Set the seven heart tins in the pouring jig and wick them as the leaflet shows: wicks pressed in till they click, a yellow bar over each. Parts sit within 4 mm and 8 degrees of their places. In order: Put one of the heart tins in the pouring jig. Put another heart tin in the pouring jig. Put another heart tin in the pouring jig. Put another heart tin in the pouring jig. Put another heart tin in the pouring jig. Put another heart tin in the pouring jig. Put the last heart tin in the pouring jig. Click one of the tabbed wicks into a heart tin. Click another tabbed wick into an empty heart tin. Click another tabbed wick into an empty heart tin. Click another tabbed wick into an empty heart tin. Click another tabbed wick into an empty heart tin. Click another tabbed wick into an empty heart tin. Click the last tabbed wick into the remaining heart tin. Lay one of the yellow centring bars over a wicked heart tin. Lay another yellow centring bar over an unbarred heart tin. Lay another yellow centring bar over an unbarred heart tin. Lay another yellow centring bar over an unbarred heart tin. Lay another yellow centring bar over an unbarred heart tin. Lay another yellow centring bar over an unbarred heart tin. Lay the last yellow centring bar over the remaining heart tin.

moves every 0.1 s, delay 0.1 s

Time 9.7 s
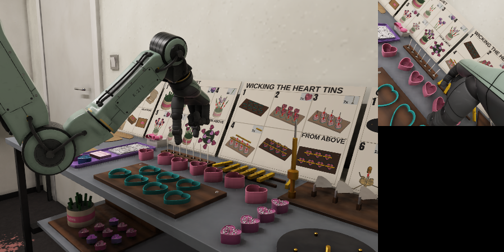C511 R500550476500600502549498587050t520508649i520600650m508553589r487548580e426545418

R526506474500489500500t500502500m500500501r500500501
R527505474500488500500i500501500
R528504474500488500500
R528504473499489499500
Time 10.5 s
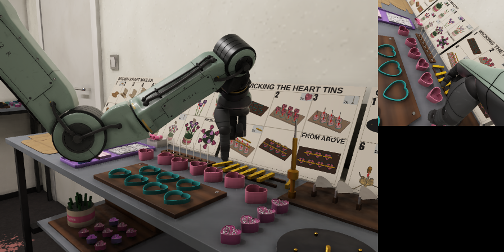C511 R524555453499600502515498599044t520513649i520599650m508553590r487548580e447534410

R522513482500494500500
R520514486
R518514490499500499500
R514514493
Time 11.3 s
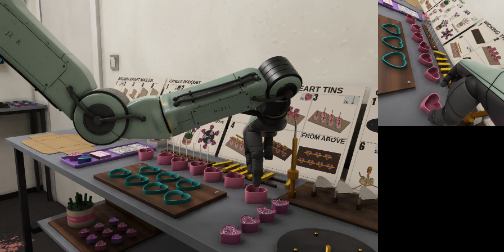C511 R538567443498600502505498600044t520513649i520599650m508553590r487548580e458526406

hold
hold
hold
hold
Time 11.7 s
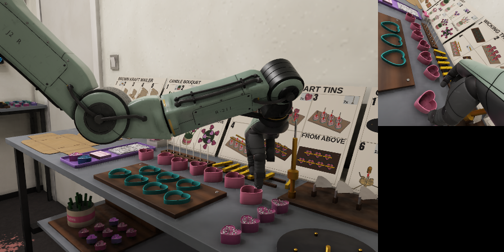C511 R539567442499600502505498600044t520513649i520599650m508553590r487548580e458526406

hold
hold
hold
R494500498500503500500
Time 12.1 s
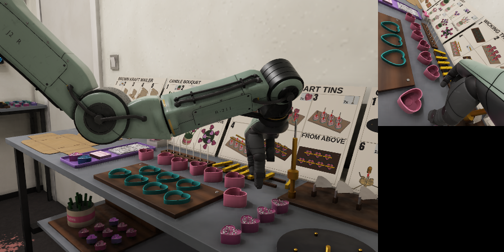C511 R539567442499600502505498600044t520513649i520599650m508553590r487548580e458526406

R488500496500506500500
R481500493500510500500
R477501492500512500500
R477505492500512500500
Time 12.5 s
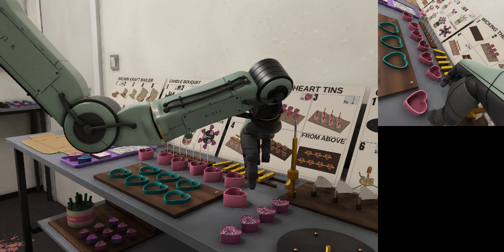C511 R535567440499600502514498599044t520513649i520599650m508553590r487548580e452531405

R482509493500510500500
R490514496
R497517499
R500515500500500501500
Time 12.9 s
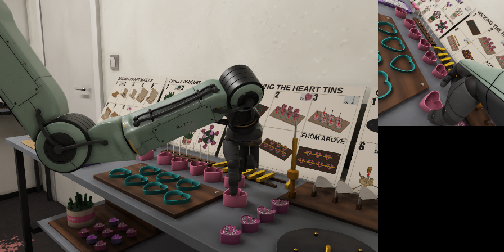C511 R527571438500600502527498596044t520513649i520599650m508553590r487548580e441539404

R500510500
R500504500
hold
R500500500
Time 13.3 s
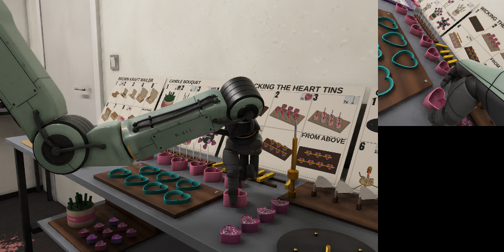C511 R527576438499600502527498596044t520513649i520599650m508553590r487548580e440539404

hold
Rt500502500i500498500
R499500499t500505500i500496500
R498501499t500504500m500500499r500500499
R498501500500499500500t500501500i500499500m499500500r500501500
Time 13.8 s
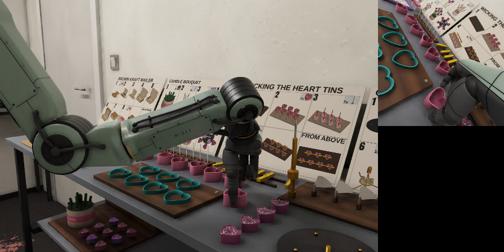C511 R527576437499600502527498596040t520516649i520596650m508553590r487548580e440539404

Rt500502500i500497500m500500501r500501500
R500500500t500504500i500495500m500500501r500500501
hold
Rt500504500i500495500
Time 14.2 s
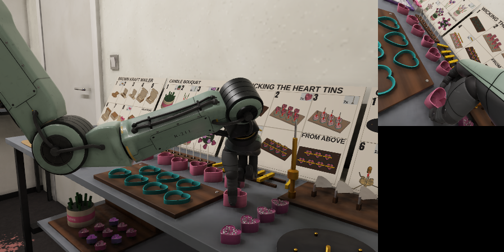C511 R526576437499600502526498596034t520519649i520592650m508552590r487549580e440539404

Rt500504500i500495500
Rt500504500i500495500
Rt500504499i500495499m500500499r500500499
Rt501511498i501489498m500500496r500500496
Rt501518497i502483497
Rm500500496r500500496
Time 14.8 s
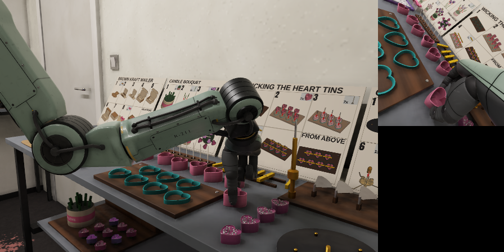C511 R526576437499600502526498596030t520522648i520588650m508553588r487549578e440539404

Rt501519497i502482497m500500496r500500497
Rm500500496r500500497
Rm500500496r500500497
Rm500500496r500501497
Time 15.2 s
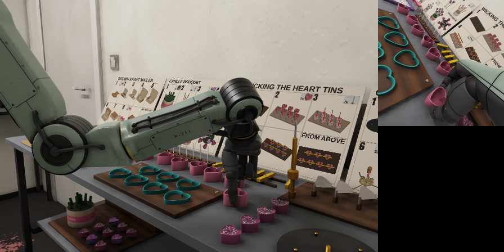C511 R526576437499600502526498596029t519522649i519588650m508553583r487549574e440539404

hold
R500499500t501517497i502483496m500500496r500501497
R500495500t501515497i502485497r500501497
R500490499t501514498i502486498m500501497r500501497
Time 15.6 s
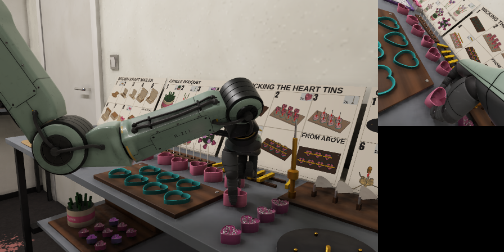C511 R526576437499600502526498596029t519522649i519588650m508553578r487550570e440539404

R500484500t501513498i502487498
R499480502t501512498i502488498m500501499r500501498
R491481507500497500500
R481484512500493500500i502488498
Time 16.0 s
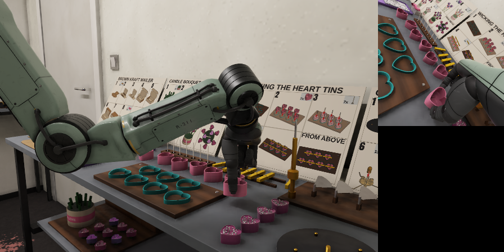C511 R526568438500600502526498597030t519522649i520588650m508554576r487551568e441539404

R474491517500490500500t501511498i501489498
R472497520500489501500
R471500521500489501500t501511499
R471500521500489501500
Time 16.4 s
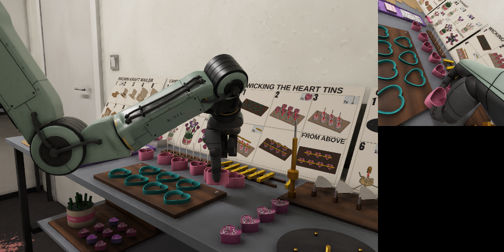C511 R514565445499600502511498599030t519522648i519588650m508554576r487551567e437541406

R473499520500490501500
R475500518500491501500
R479501515500491501500
R483502512500492501500
